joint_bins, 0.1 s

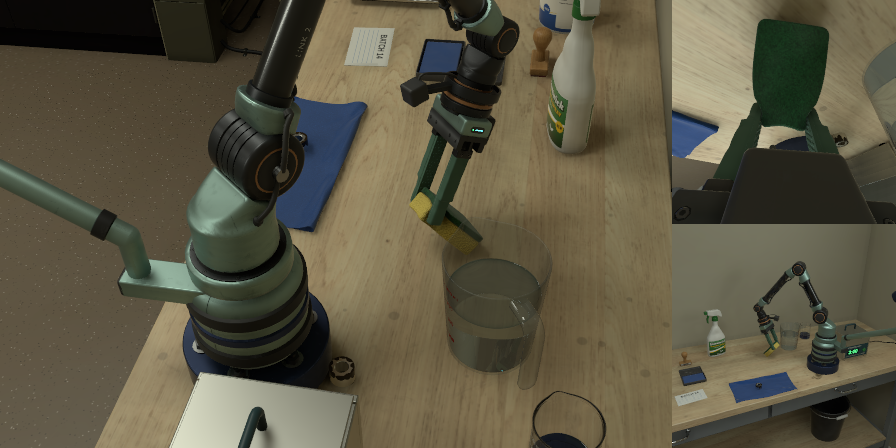R joints 40 24 118 63 18, 208 -175 85, -32 27 -91, -82 -55 13, 39. Camera -598 -287 825, 70 21 -69, 22 -97 -7

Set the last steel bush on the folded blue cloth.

131 130 124 126 112 117
